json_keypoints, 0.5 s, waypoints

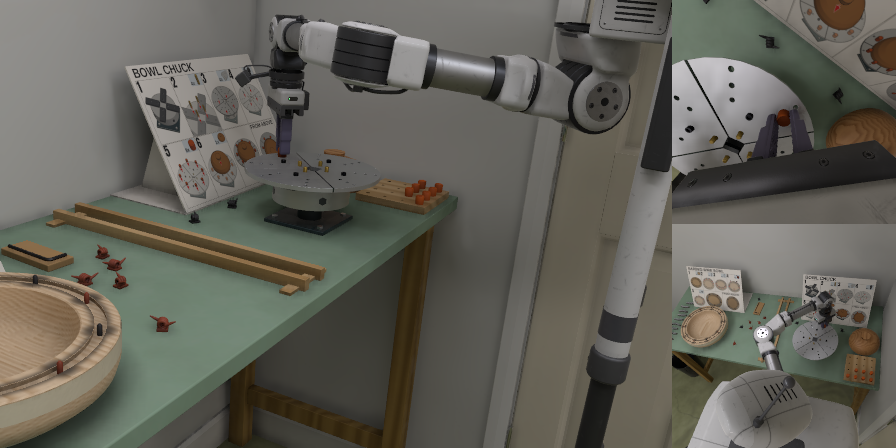R 805 -46 126, -1 0 -100, 70 -72 0, 18. Base. Camera 92 1239 468, 39 -86 -32, -90 -44 8
{"arm": {"points": [806.2, -45.6, 245.5, 792.1, -32.3, 125.6, 818.2, -59.3, 125.5]}, "base": [0.0, 0.0, 0.000]}

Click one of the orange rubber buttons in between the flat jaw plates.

{"arm": {"points": [806.3, -45.5, 247.6, 787.8, -28.0, 127.7, 822.3, -63.6, 127.4]}, "base": [-0.7, 0.3, 0.000]}
